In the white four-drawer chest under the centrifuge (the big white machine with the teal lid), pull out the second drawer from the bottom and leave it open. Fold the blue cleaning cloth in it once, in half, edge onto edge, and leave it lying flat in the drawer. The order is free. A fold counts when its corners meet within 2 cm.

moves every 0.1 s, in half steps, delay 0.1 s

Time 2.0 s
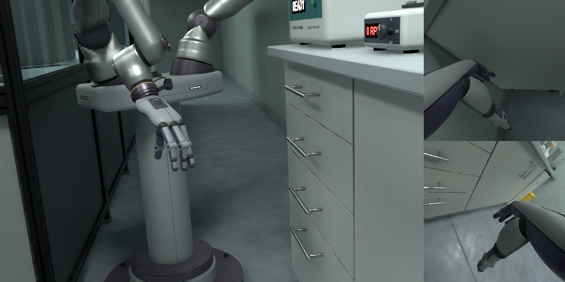C513 R469570510500600498562499422106t516488636i528615637m505616638r482616634 L618569667496600500438497578105t517512636i528385637m506384638r482384634

hold
R505504502499498498500t500506501i499494501m500494500r501494500
R513508505498494496500t500511501i499489501m500488500r501488500
R526514511496488491500t500511501i499487500m500488500r501488500
R540520518492480486500t500512500i499489500m500488500r501489500
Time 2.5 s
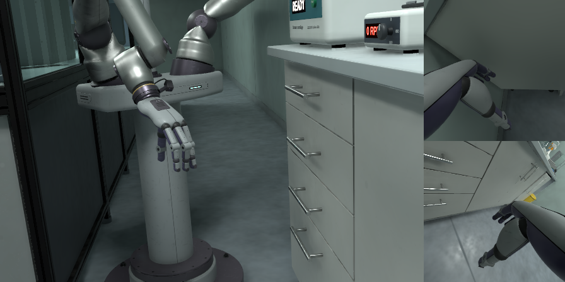C513 R472571511503600497566496425091t517498637i527604638m506606638r483606634 L618569667496600501438497578105t517512636i528385637m506384638r482384634

R551524524491474482500t500511500i499490500m500488500r501489500
R558524526492472480500t500511500i499489500m500488500r501488500
R560526525492472480500t500511500i499490500m500488500r501489500
R558530526491472478500t500510500i499490500m500488500r501488500
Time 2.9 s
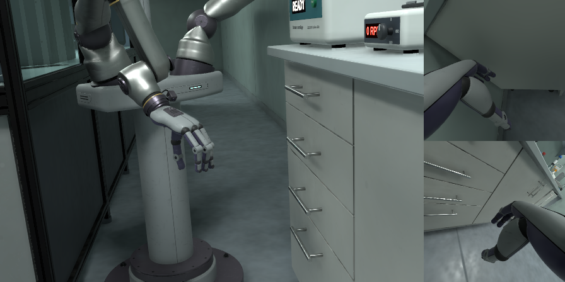C513 R486576515517598493578482440064t517511637i526591638m506591638r485592634 L618569667496600501438497578105t517512636i528385637m505384638r482384634

R557532524491470478500t500510500i499489500m500488500r501488500
R557532522491470478500t500509500i499489500m500495500r501490500
R557532524491472478500t500509500i499494500m500495500
R558532526491472478500t500502499i500497499
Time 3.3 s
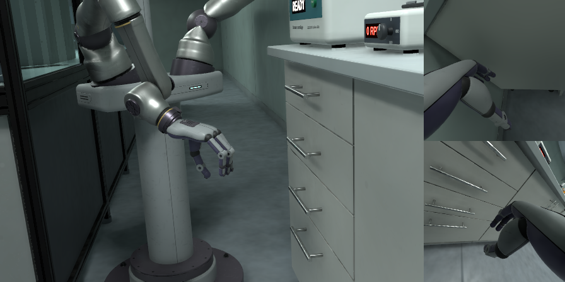C513 R500583520534594492585466460042t517522637i525579638m506581638r486579634 L618569667496600501438497578105t517512636i528385637m505384638r482384634

R562534524491472478500t501511498i499492498m500493499r500499500
R564536523491472478500t500499500i500498500m500499500
R570536523491472478500t500507499i500495499m500498499
R578540526492472480500t499497501i500503501m500501500
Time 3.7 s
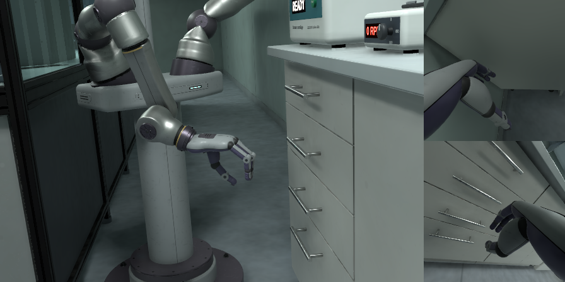C513 R514588525547588494585453478033t517527636i525575637m505577638r486579634 L618569667496600501438497578105t517512636i528385637m506384638r482384634

R584544530492474480500
R586544530490474480500
R580544526491476482500t500499500
R572544518493480483500
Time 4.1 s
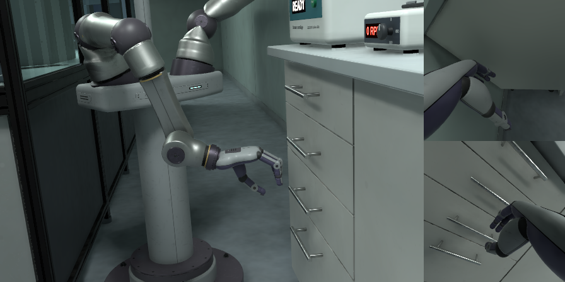C513 R533597532559580500580441498035t516525637i525577638m505577637r486579634 L618569667496600501438497578105t517512636i528385637m506384638r482384634

R559544512495488487500
R544540508497494493500
R535536505
R527532502
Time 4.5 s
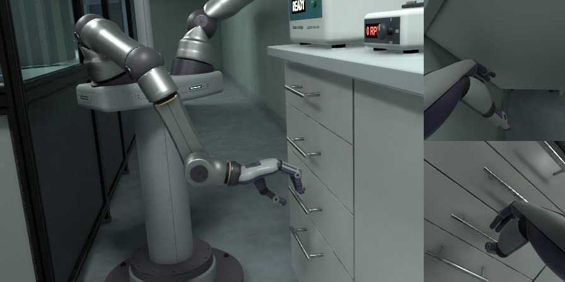C513 R546606536565576504576435507035t516525637i525577638m506577637r486579634 L618569667496600501438497578105t517512636i528385637m506384638r482384634

R522524500
R515516500
R507508501
R503504501
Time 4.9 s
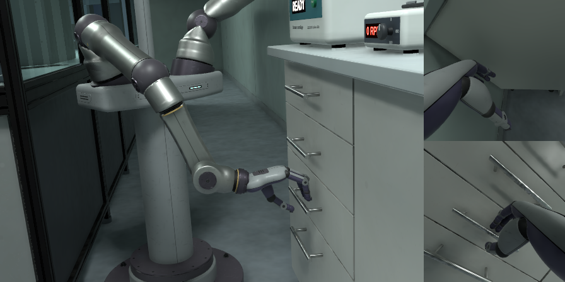C513 R549610536565576504576435507035t516525637i525577638m506577637r486579634 L618569667496600501438497578105t517512636i528385637m505384638r482384634

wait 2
Ri500499500r500499500 Li500501500r500501500
Rt500505500i499494500m500496500r500494500 Lt500494501i499506501m500506500r501506500
Lt500489501i499511501m500512500r501512500
Ri499494500m500496500r501494500 Lt500488501i499513500m500512500r501512500
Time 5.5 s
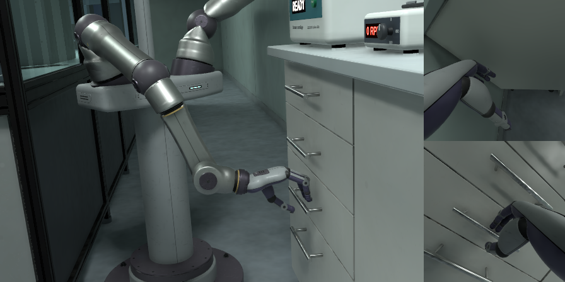C513 R550610536565576504576435507033t516526637i525576638m505577637r486577634 L618569667496600500438497578105t517511636i528387638m506385638r483386634

Rt500504500i499494500m500496500r501494500 Lt500488500i499511500m500512500r501512500
Rt500504500i499494500m500496500r501494500 Lt500489500i499510500m500512500r501512500
Ri499494500m500496500r501494500 Lt500489500i499512500m500512500r501512500
Rt500504500i500499499m500496500r501494500 Lt500488500i499511500m500512500r501512500
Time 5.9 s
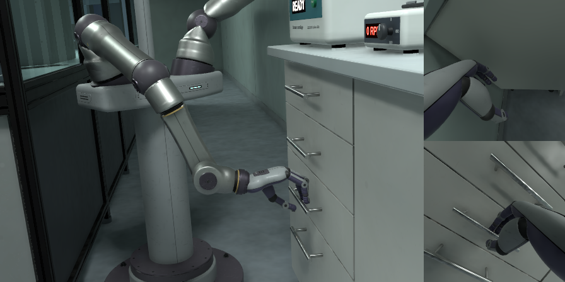C513 R550610536565576503576435507020t517533637i524568639m505570637r487568634 L618569667496600500438497578074t517494637i527403638m506403638r484403634

R500502500t500504500i500500499m500496500r500500499 Lt500489500i499511500m500512500r501512500
Rt500504500m500496500 Lt500491500i500505500m500506500r500505500
Rt500504500m500501500 Lt500498500i500505500m500505500r500505500
Rt500504500m500501500 Lt500498500i500504500m500503500r500503500
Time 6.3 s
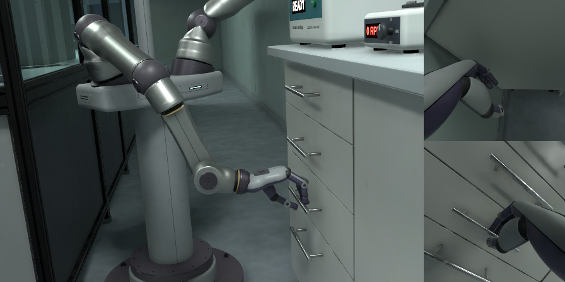C513 R550610536565576503576435507015t517536637i524568638m506567638r487568634 L618569667496600500438497578051t517482637i526415638m505415638r485415634

Rt500504500 Lt500497500m500503500
Rt500504500r500501500 Lt500494499i500504499m500502499
Rt500504500 Lt500498500i500501500m500501500
Rt500504500 Lt500499500
